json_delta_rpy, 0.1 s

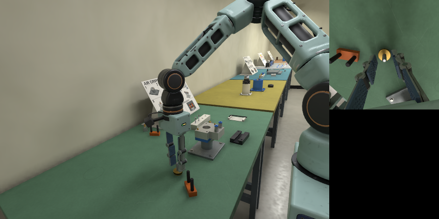R 415 57 45, -1 0 -100, 95 -31 -1, 36. Base. Camera 115 488 400, 58 -76 -30, -80 -59 -8

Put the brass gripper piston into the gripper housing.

{"arm": {"rotation": {"roll": -0.2, "pitch": -0.2, "yaw": 0.0}}}
